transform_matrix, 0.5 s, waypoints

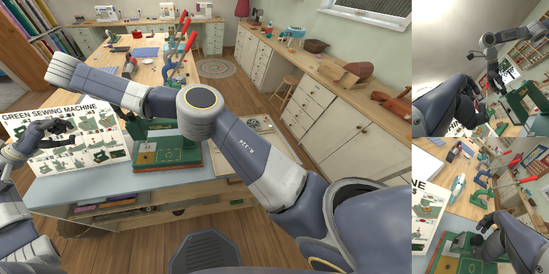R 578 196 273, 0 0 -100, 94 -34 0, 38, tips 15 18 124, 24 72 125, 5 71 125, -10 40 61, -21 39 56. L 515 364 273, 46 -79 -41, -23 34 -91, 12, tips 17 -28 106, 17 -66 108, 6 -43 74, -10 -40 66, -21 -39 59. Base. Head -11 50. Camera 110 -12 624, 63 -13 -76, -20 -98 0
right matrix: 0.340 0.940 -0.001 0.578 0.940 -0.340 -0.005 0.196 -0.005 0.000 -1.000 0.273; gripper: 0.038; thumb: 0.015 0.018 0.124; index: 0.024 0.072 0.125; middle: 0.005 0.071 0.125; ring: -0.010 0.040 0.061; little: -0.021 0.039 0.056
left matrix: -0.858 -0.226 0.461 0.515 -0.513 0.340 -0.788 0.364 0.022 -0.913 -0.408 0.273; gripper: 0.012; thumb: 0.017 -0.028 0.106; index: 0.017 -0.066 0.108; middle: 0.006 -0.043 0.074; ring: -0.010 -0.040 0.066; little: -0.021 -0.039 0.059
base: 0.000 0.000 0.000
head: -0.200 0.869

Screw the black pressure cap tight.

right matrix: 0.174 0.985 -0.001 0.576 0.985 -0.174 0.001 0.197 0.001 -0.001 -1.000 0.273; gripper: 0.035; thumb: 0.015 0.022 0.124; middle: 0.006 0.072 0.125; ring: -0.010 0.040 0.065; little: -0.021 0.039 0.059
left matrix: -0.858 -0.226 0.461 0.515 -0.513 0.341 -0.788 0.364 0.021 -0.912 -0.409 0.273; middle: 0.006 -0.044 0.073
head: -0.188 0.868
